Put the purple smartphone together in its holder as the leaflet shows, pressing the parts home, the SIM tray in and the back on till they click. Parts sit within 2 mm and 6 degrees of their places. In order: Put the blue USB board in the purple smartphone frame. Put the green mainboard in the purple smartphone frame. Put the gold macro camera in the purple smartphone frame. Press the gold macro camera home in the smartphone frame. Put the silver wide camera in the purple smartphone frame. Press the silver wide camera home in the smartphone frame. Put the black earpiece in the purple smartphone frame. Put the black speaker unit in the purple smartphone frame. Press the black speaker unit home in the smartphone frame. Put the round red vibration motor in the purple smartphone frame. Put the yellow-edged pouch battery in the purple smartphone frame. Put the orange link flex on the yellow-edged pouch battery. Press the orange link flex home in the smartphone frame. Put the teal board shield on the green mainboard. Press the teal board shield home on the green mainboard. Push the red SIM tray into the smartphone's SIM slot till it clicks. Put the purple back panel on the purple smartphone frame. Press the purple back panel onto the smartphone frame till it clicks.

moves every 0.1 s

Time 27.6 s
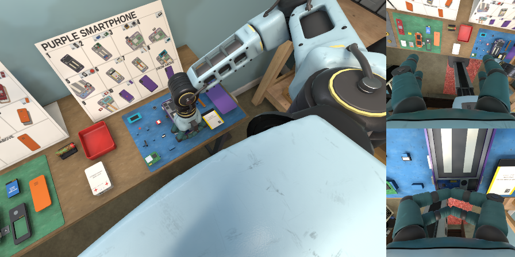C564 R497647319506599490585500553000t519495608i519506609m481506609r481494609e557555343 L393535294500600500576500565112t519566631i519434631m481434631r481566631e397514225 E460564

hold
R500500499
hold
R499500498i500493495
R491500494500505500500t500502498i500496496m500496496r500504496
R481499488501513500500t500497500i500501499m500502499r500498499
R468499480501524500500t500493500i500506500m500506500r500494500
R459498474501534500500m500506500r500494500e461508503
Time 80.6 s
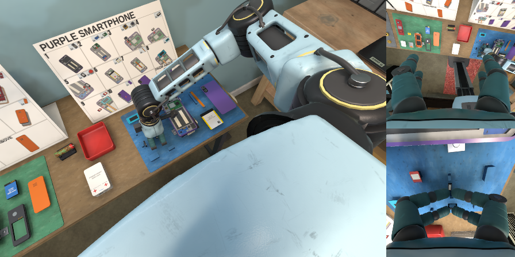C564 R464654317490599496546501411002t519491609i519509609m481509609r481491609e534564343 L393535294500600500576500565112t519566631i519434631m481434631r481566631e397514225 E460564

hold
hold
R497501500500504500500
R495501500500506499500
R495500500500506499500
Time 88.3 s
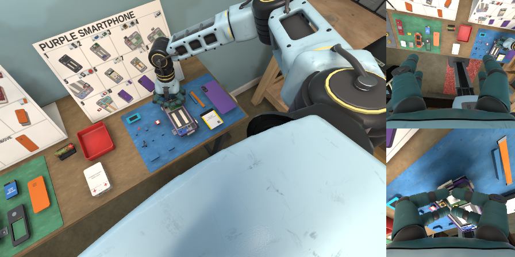C564 R479648351501599488600500508003t519491609i519509610m481509609r481491609e545558344 L393534294500600500576500565112t519566631i519434631m481434631r481566631e397514225 E460564

R505500497500464500500
R505500497500469500500
R503500497500477500500
R502500498500484499500
R501500498500491499500
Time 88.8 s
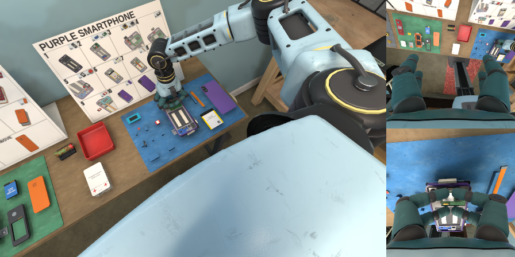C564 R481648350506599490586500551003t519491609i519509610m481509609r481491609e544558344 L393535294500600500576500565112t519566631i519434631m481434631r481566631e397514225 E460564

hold
hold
hold
R503498495500500501500t500501500i500498499m500499500r500501500
R505497493t500502498i500496497m500497498r500503498
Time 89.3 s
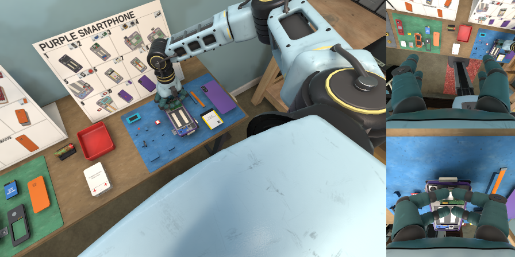C564 R481647350507599490584500554001t519491609i519509609m481509609r481491609e544557344 L393535294500600500576500565112t519566631i519434631m481434631r481566631e397514225 E460564

R506500492t500504497i500493495m500494496r500506496
R505505493t500505497i500493495m500493495r500507495
R503506495
Rm500495497r500505497
Ri500495497m500495497r500505497
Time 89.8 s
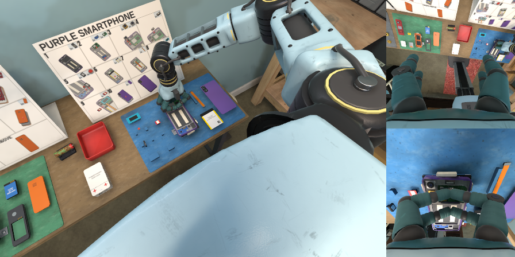C564 R483649348506599490584500554000t519494607i519505607m481506607r481494607e546558344 L393535294500600500576500565112t519566631i519434631m481434631r481566631e397514225 E460564

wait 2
R500501498500501500500
R500502498t500503498
R500503498
R500503499
R499502500
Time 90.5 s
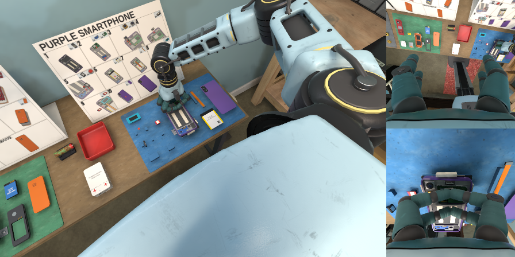C564 R483650348506599489585500553000t519494608i519505607m481506607r481494607e546558344 L393535294500600500576500565112t519566631i519434631m481434631r481566631e397514225 E460564

R499501501
R498501501
R499501501
R499500501
hold
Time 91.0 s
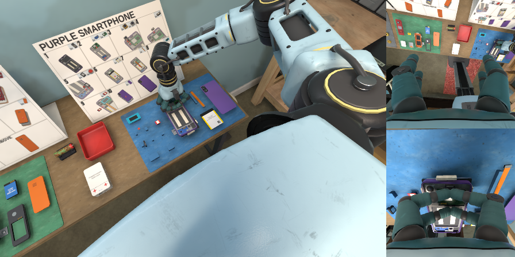C564 R482650349506599489585500553000t519494608i519505607m481506607r481494607e545558344 L393535294500600500576500565112t519566631i519434631m481434631r481566631e397514225 E460564

R499500500
hold
hold
hold
R500496498
R500493499
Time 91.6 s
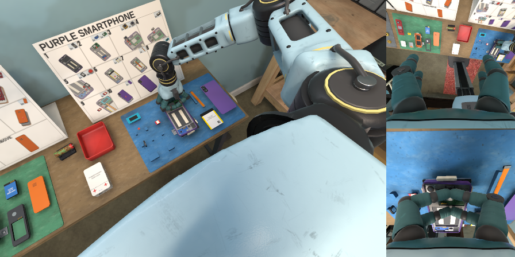C564 R482649349506599489585500553000t519494608i519505607m481506607r481494607e545558344 L393535294500600500576500565112t519566631i519434631m481434631r481566631e397514225 E460564

R498493501
R496497503
hold
R498500501
hold
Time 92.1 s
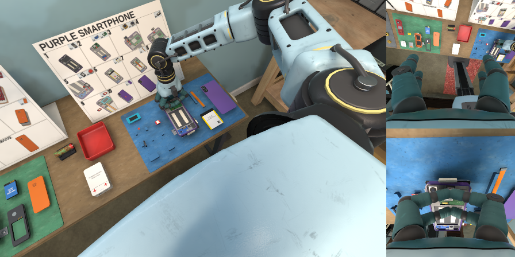C564 R481648350506599489585500553000t519494608i519505607m481506607r481494607e545558344 L393535294500600500576500565112t519566631i519434631m481434631r481566631e397514225 E460564

R500500499
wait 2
R500502498
R500503498
R500505499
R500505499
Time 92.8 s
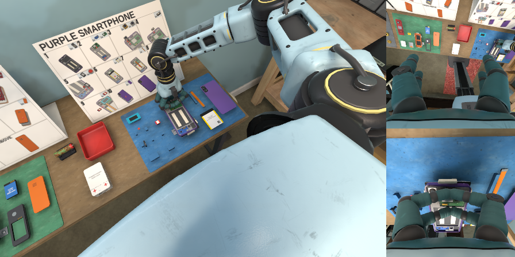C564 R481649350506599489585500553000t519494608i519505607m481506607r481494607e544558344 L393535294500600500576500565112t519566631i519434631m481434631r481566631e397514225 E460564

hold
R500502498
R500502498
hold
hold
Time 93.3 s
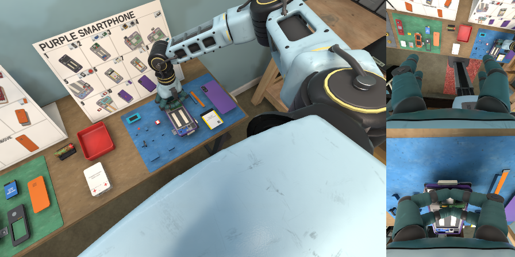C564 R481650350506599490585500553000t519494608i519505607m481506607r481494607e544559344 L393535294500600500576500565112t519566631i519434631m481434631r481566631e397514225 E460564

R500501499
hold
hold
R501499498
R501496498
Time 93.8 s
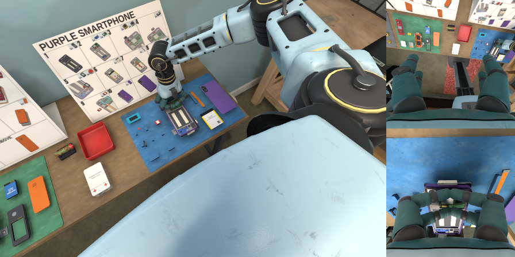C564 R481650350506599490585500553000t519494607i519505607m481506607r481494607e544559344 L393535294500600500576500565112t519566631i519434631m481434631r481566631e397514225 E460564

R500494498
R500493499
R500493499
R500495499
hold
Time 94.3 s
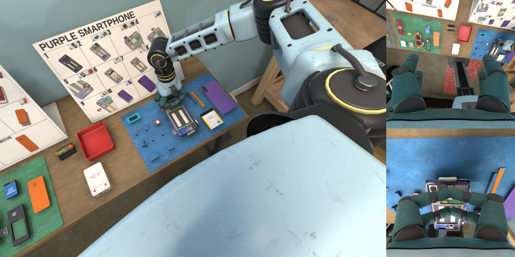C564 R481647350506599490585500553000t519494607i519505607m481506607r481494607e545557344 L393535294500600500576500565112t519566631i519434631m481434631r481566631e397514225 E460564

hold
hold
R500491496501501500500
R501483490501504500500e506489501
R504485470502514501500
R507494450504525502500
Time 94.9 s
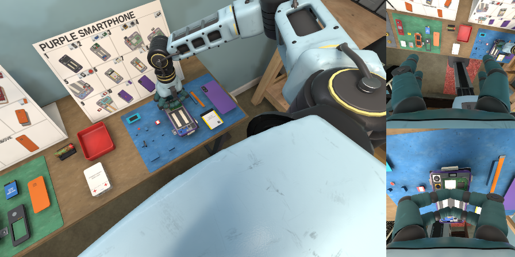C564 R482643344505599491590500544000t519494607i519505607m481506607r481494607e547555345 L393535294500600500576500565112t519566631i519434631m481434631r481566631e397514225 E460564

R509501435505533502500
R509504429505537501500
R509505428505537501500
R509506433505535500500
R507512448503528500500
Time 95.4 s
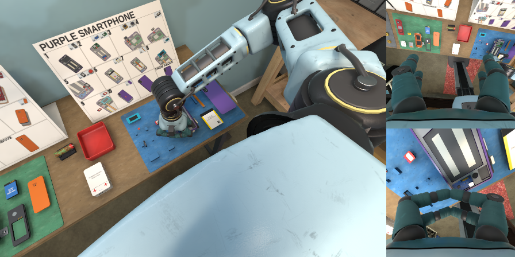C564 R485644317500600499600500496000t519494607i519505607m481506607r481494607e550558344 L393535294500600500576500565112t519566631i519434631m481434631r481566631e397514225 E460564

R505519466502519500500
R503521483501510500500e490512498
R502517493e494506499
R501510498
hold
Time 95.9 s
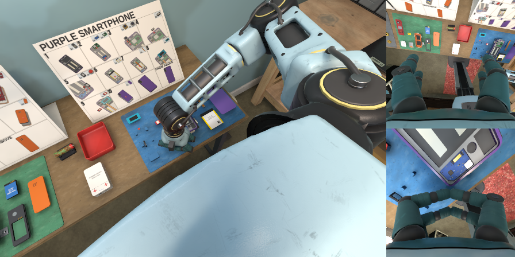C564 R487651309500600501598500479000t519494607i519505607m481506607r481494607e545563343 L393535294500600500576500565112t519566631i519434631m481434631r481566631e397514225 E460564

R500502499
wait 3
R500500500
R501500501
R501500503
R501501503
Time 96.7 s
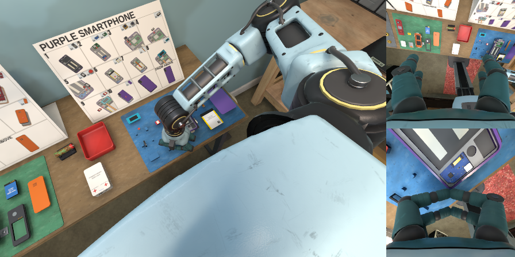C564 R487651310500600500598500479000t519494607i519505607m481506607r481494607e546563343 L393535294500600500576500565112t519566631i519434631m481434631r481566631e397514225 E460564

R502501502
R502501501
R502500500t500502499i500497498m500497498r500503498
R502500500t500501500i500499500m500498500r500502500
R502501500
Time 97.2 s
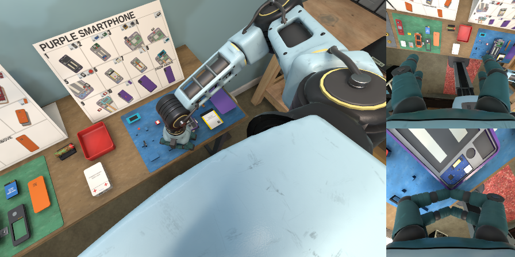C564 R488651311500600500598500479000t519494608i519506608m481506608r481494608e547562343 L393535294500600500576500565112t519566631i519434631m481434631r481566631e397514225 E460564

R503501500m500498499r500502499
Ri500498499
R502501500
hold
R501501500
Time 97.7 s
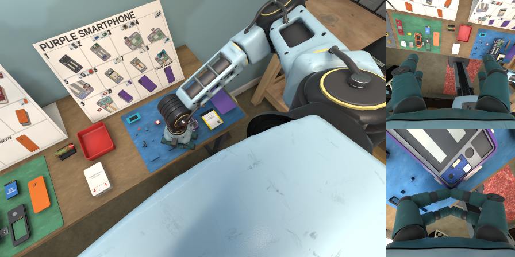C564 R489652311500600500598500479000t519493608i519506608m481506609r481494609e548562343 L393535294500600500576500565112t519566631i519434631m481434631r481566631e397514225 E460564

Ri500497498m500497498r500503498
R501501499t500502499i500496498m500496498r500504498
Ri500497498m500497498r500503498
Ri500498499
Ri500498499
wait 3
R500501499
R500502499
hold
hold
Ri500497498
Rm500496498r500504498
Rt500503498i500496497m500496497r500504497
R500499499500501500500
R497492499499502500500t500500499i500499499m500499498r500501498
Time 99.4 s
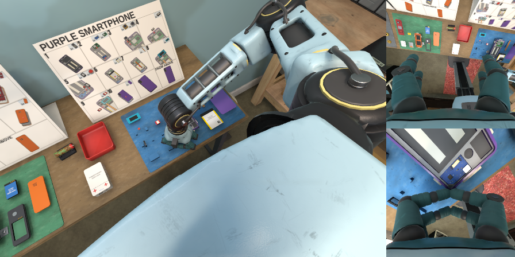C564 R489652311500600501598500479000t519494608i519506608m481506609r481494609e549562343 L393535294500600500576500565112t519566631i519434631m481434631r481566631e397514225 E460564

R493485499498505501500t500494501i500506501m500506500r500494500
R482485499494514502500t500490501i500511501m500511501r500489501
R472490499490524504500t500491501m500510501r500490501
R464496499487532506500
R460499500487536508500
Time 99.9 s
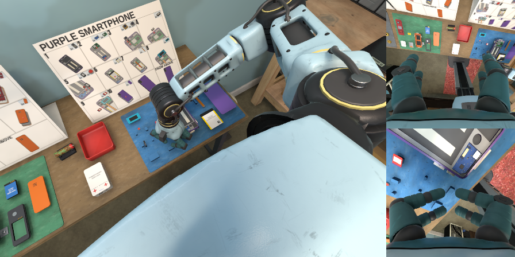C564 R480647311495599491589500454016t519484609i519515609m481516609r481484609e548562343 L393535294500600500576500565112t519566631i519434631m481434631r481566631e397514225 E460564

R458502499487537510500e493509498
R456504498489535511500i500501500
R455506498491530510500
R457508498494524509500
R465509498496516507500
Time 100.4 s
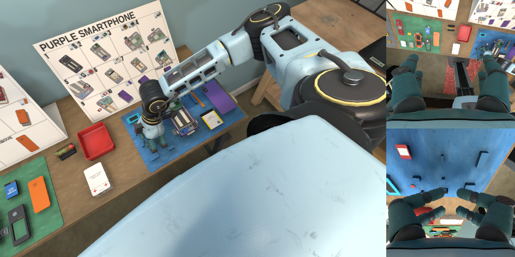C564 R460648311474595482556500417018t519483609i519517609m481517609r481483609e542568342 L393535294500600500576500565112t519566631i519434631m481434631r481566631e397514225 E460564

R475508498498511505500
R487505498
hold
R499501498
hold
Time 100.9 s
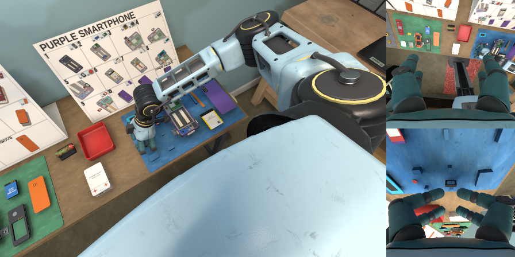C564 R454650311469593483548500412018t519483609i519517609m481517609r481483609e538570341 L393535294500600500576500565112t519566631i519434631m481434631r481566631e397514225 E460564

hold
R499504498
R497508498500501501500
R496511497
R496512496
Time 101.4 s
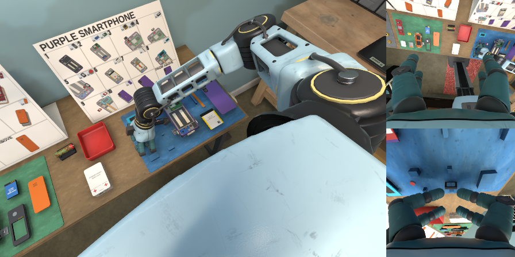C564 R453653310468593483547500412018t519483609i519517609m481517609r481483609e538572341 L393535294500600500576500565112t519566631i519434631m481434631r481566631e397514225 E460564

R497509497
R498507497
hold
hold
hold
Rt500505500i500495500m500495500r500505500
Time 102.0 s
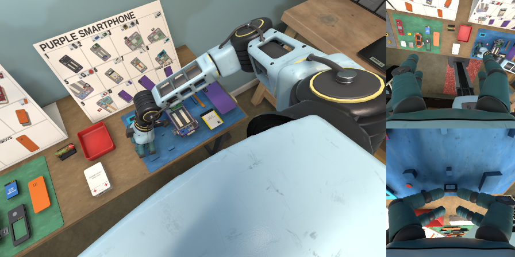C564 R452655310468593483547500412018t519483609i519517609m481517609r481483609e536573340 L393535294500600500576500565112t519566631i519434631m481434631r481566631e397514225 E460564

Rt500502499i500498499m500497499r500503499
Rt500504500i500496500m500496500r500504500
Rt500501499i500498499m500498499r500502499
Rt500502499i500497499m500498499r500502499
hold
